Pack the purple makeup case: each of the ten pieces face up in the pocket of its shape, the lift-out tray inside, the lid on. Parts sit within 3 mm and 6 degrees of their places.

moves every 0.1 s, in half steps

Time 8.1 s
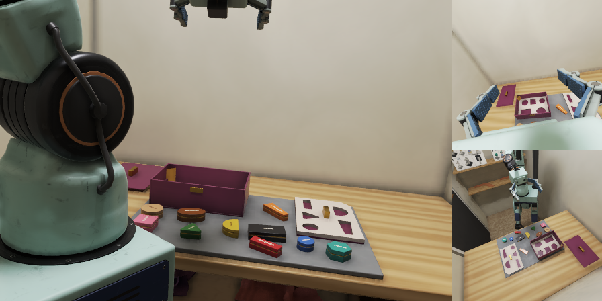C513 R499482461506533594600496495138e442427333

R500500500500500500460
R488510498496494500460
R472526497492486500460
R448550492486472498460
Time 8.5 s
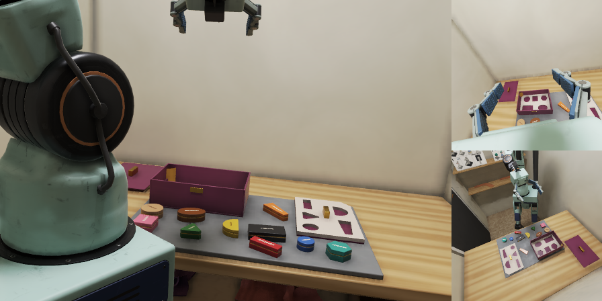C513 R494486461499537593600496503114e443427333

R423574482478458499468
R409594465470446495500
R404610443464436489500
R416616423464432485500
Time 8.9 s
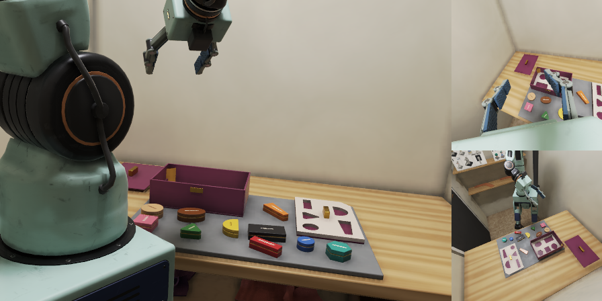C513 R475507451466558574589495544088e449424340

R437614408465430481500
R463608399467430477500
R489602398469430473500
R515594403475432471500
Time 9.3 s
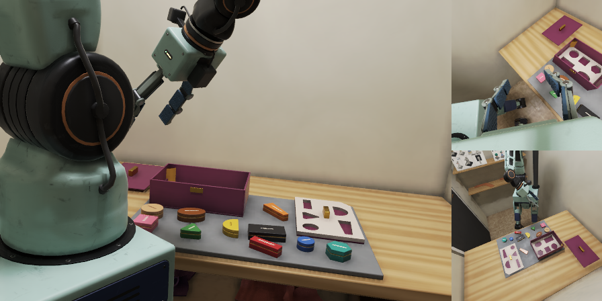C513 R469530430450579536555496584088e457422350

R537588411479434469500
R556584424485436464500
R572580438489436462500
R585570455493438464500
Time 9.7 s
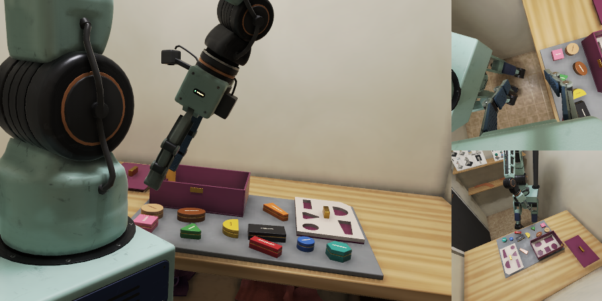C513 R479546416460591509515497599088e465422362

R595566471497438464500
R600562491501442464500
R600556509505442464500
R597548527509444466500
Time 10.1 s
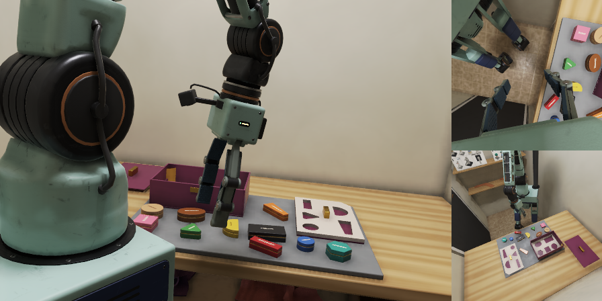C513 R503561413486599496465498594088e474424373

R591544541513446470500
R584540553515450472500
R574538562517452473500
R564534566517456477500
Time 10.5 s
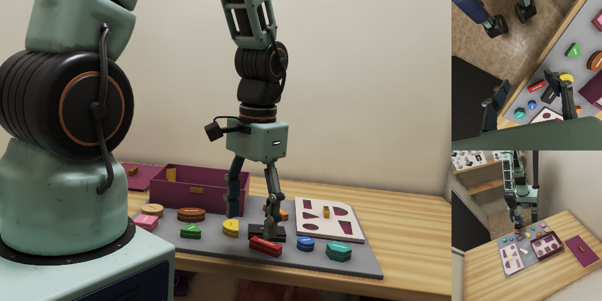C513 R520570425504600505433499574088e481428382

R552528562515462482500
R538522557514470486500
R525516545512478490500
R517512533510484494500
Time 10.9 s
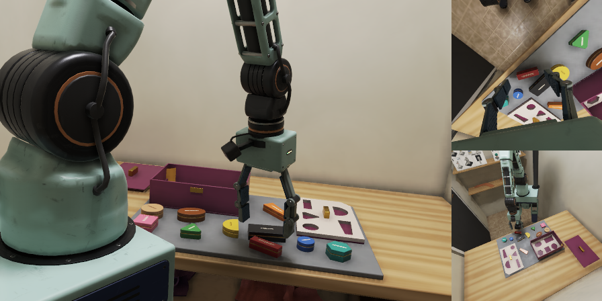C513 R527574436511598515419500559088e488432388

R513508520506492496500
R506506510504496498500
R502502504
hold
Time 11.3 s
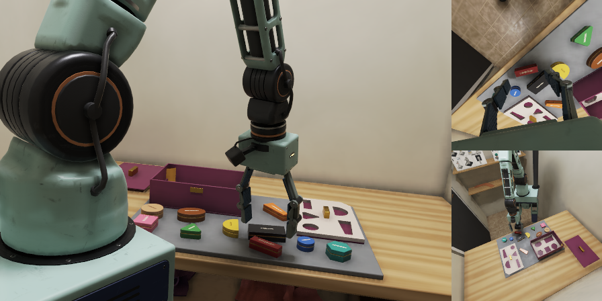C513 R528575437512598517417500556088e491433388

hold
R500512500500502500494
R500524500
R500530502
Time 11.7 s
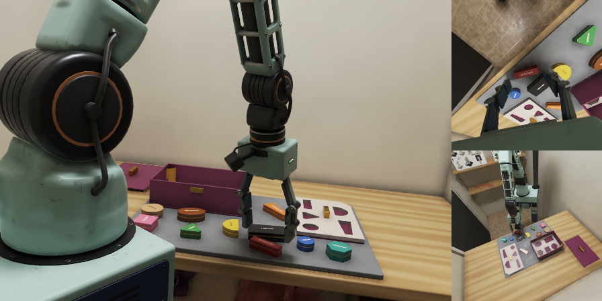C513 R528579437512598517418500557082e492434390

R500532500
R500528500
R500522500
R500512500
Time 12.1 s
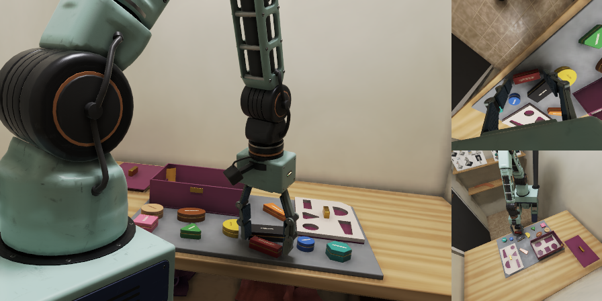C513 R528584438512598517418500557082e495438394

hold
hold
R500500500500502500472
hold
hold
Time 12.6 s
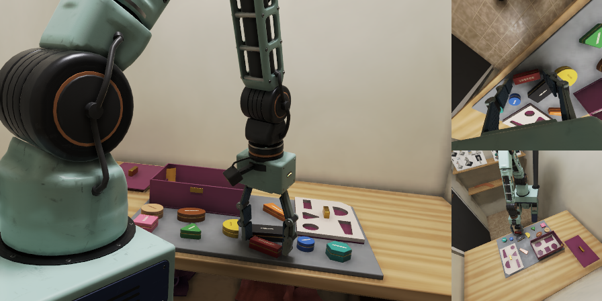C513 R528584438512598517418500558076e495438394

hold
hold
hold
R500496500
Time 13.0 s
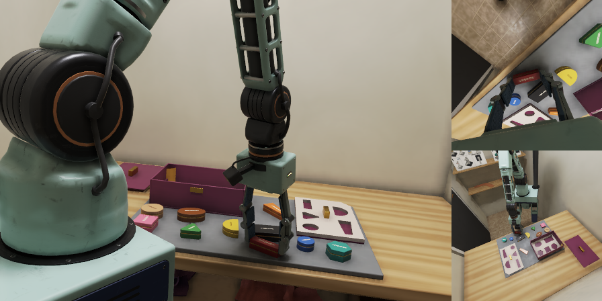C513 R528584438512598517418500558065e495438394

R500484500
R500468502
R506456512500504500500
R515454528500510500500
